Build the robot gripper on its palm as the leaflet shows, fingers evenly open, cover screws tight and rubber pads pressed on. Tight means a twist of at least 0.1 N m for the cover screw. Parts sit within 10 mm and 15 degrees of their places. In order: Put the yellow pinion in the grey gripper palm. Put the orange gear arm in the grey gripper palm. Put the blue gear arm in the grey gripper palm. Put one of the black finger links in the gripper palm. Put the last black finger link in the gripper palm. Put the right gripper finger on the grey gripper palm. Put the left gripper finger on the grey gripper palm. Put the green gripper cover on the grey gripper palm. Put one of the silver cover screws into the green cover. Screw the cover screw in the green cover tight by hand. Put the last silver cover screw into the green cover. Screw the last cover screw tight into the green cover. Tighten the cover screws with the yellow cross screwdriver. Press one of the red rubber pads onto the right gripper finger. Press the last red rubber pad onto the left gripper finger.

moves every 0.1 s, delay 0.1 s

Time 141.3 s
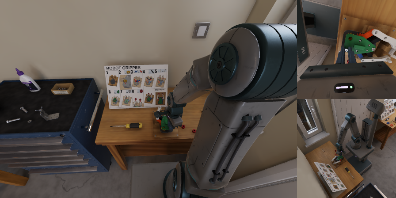C546 R531651340500600500477500597009e537519289

R499500500501560500500
R499500501500560501500
R499500501500559501500
R499500501500559500500
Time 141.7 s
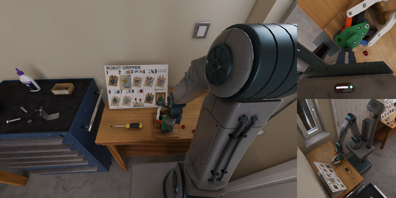C546 R531651340500600500562500578009e536519289

R499500501501560500500
R499500501501560501500
R499500501501560501500
R499500501500560500500
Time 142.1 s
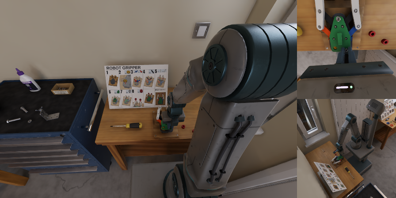C546 R531651340500600500600500501009e535519289

R499500501500559500500
R499500501500559501500
R499500501501560501500
R499500501501560500500
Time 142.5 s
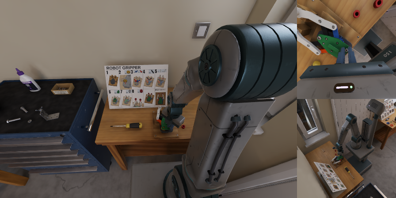C546 R531651340500600500563500422009e533519289

R499500501500559500500
R499500500500559501500
R499500500500560500500
R499500500500560500500
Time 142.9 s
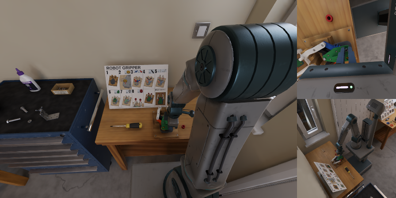C546 R531651340500600500479500402009e532519289

R499500500500546500500
R499500500500522500500
hold
hold
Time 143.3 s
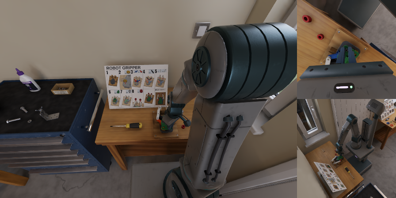C546 R531651340501600500424500435009e530520289

R499500500500500501510
R499500500500500501505
hold
hold
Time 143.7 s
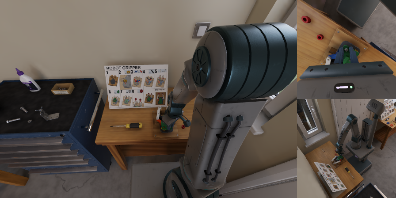C546 R531651340500600500423500436014e531520289

R500500500500495500500
R500500500500475500500
R500500500501453500500
R501500500501442500500
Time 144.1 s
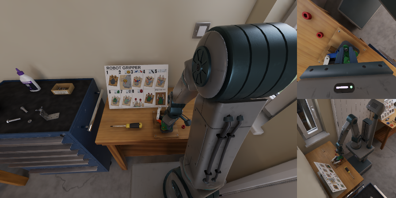C546 R531651340500600500435500424014e531520289

R500500499500440499500
R500500500500440499500
R500500500500441500500
R501500500500441500500
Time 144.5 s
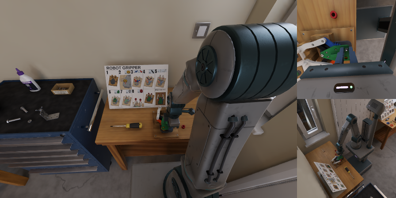C546 R531651340500600500517500402014e533519289

R500500500500440500500
R500500500500440500500
R500500500500441500500
R500500500500441499500
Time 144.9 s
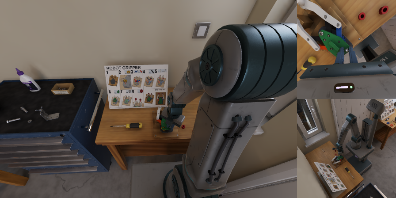C546 R531651340500600500588500452014e534519289

R500499500500440499500
R500499500500440500500
R501500500500440500500
R500500500500441499500
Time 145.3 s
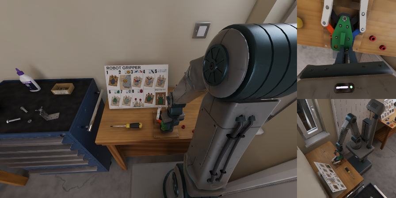C546 R531651340500600500592500539014e535519289

R500500500500441499500
R500500500499440500500
R500500500499440500500
R500500500500441500500
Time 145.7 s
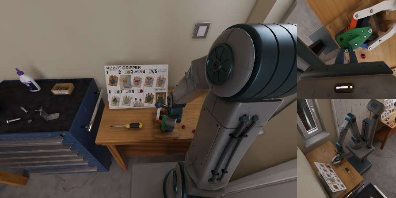C546 R531651340500600500527500596014e537519289

R500500500500441500500
R500500500500440500500
R500500500500440500500
R500500500500441500500
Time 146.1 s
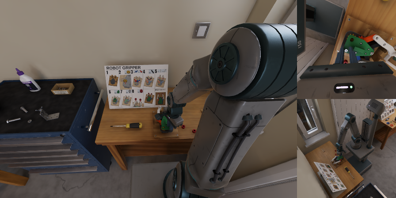C546 R531651340500600500442500581014e538520290

R500500500500445500500
R501500500500465500500
R500500500500487500500
R500500500
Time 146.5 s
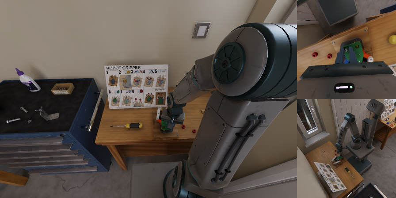C546 R531651340500600500402500520014e540520290

hold
R500500500500501500486
hold
hold
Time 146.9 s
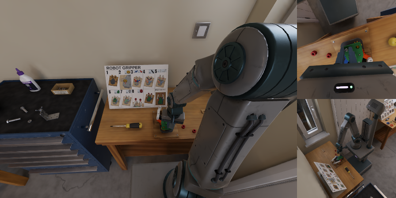C546 R531651340500600500402500519010e540520290

hold
R499500500500504500500
R499500500500525500500
R499500500500547500500
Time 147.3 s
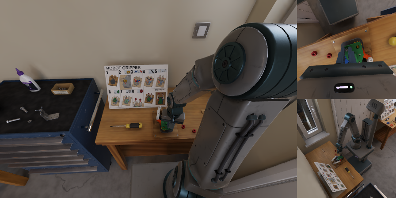C546 R531651340500600500402500521009e540520290

R499500500501558500500
R499500500501560500500
R499500500500560501500
R499500500500560501500
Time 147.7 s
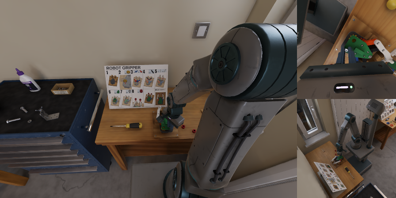C546 R531651340501600500446500584009e538519290

R499500500500560501500
R499500500500560500500
R499500500500560500500
R499500501501560500500
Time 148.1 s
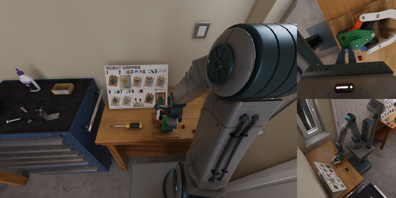C546 R531651340500600500532500595009e537519290

R499500501501560500500
R499500501501560501500
R499500501500560501500
R499500501500561501500
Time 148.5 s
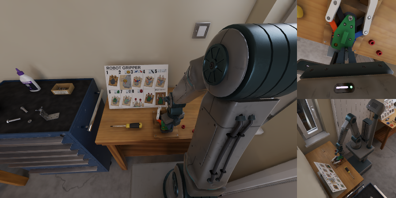C546 R531651340500600500594500534009e535519289

R499500501500561500500
R499500501501560500500
R499500501501560500500
R499500501501560501500
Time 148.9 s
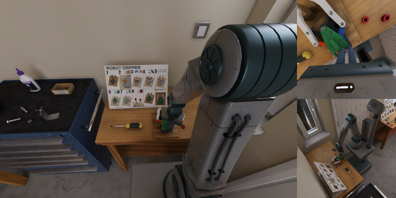C546 R531651340501600500585499448009e534519289

R499500501500560501500
R499500501500560501500
R499500500500560500500
R499500500500560500500
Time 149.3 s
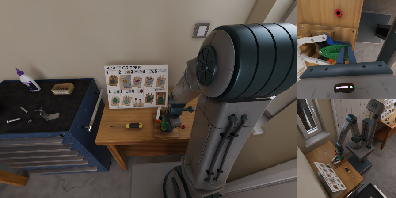C546 R531651340500600500512500401009e532520289

R499500500500559500500
R499500500500555500500
R499500500500535500500
hold
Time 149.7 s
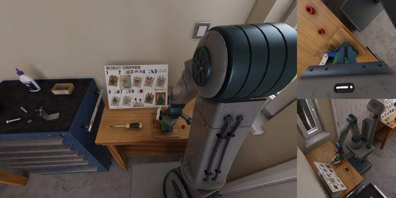C546 R531651340500600500431500427009e530520289

hold
R499500500500500501500
hold
hold
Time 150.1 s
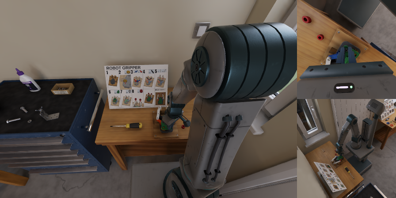C546 R531651340500600500424500436009e530520289

R499500500500499500510
R499500500500499500505
hold
hold
